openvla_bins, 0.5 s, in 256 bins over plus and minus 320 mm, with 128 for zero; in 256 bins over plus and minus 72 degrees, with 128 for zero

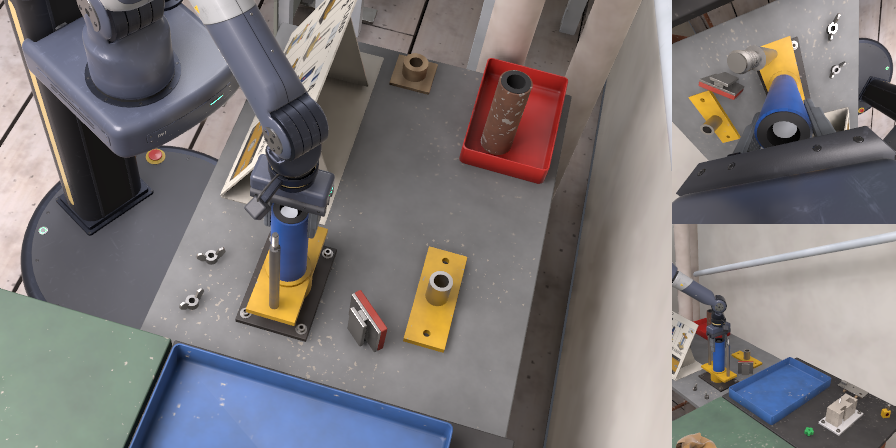R -68 -2 1378, -7 55 83, -96 -27 10, 57. Base. Camera 2080, 6 -55 -83

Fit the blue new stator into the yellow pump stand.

128 128 128 128 128 128 162 128 128 128
